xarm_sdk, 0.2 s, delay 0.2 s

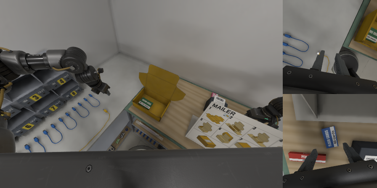R 319 -689 115, -1 0 -100, 33 95 -1, 75. L 500 228 206, 21 -9 -97, -43 -91 0, 32. Base. Head -1 54. Camera 123 -1 714, 58 -1 -81, -2 -100 0
right.set_servo_cartesian([318.5, -689.5, 114.8, -179.7, -0.5, 161.0])
right.set_gripper_position(576)
left.set_servo_cartesian([500.4, 227.6, 205.7, -179.8, -13.1, -25.2])
left.set_gripper_position(244)
base.move(0.0, 0.0, 0.0)
head.move(-1.1, 54.5)

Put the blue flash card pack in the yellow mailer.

right.set_servo_cartesian([317.6, -685.2, 69.3, -179.8, 0.0, 161.0])
right.set_gripper_position(600)
left.set_servo_cartesian([500.0, 227.0, 206.1, -179.8, -13.1, -25.2])
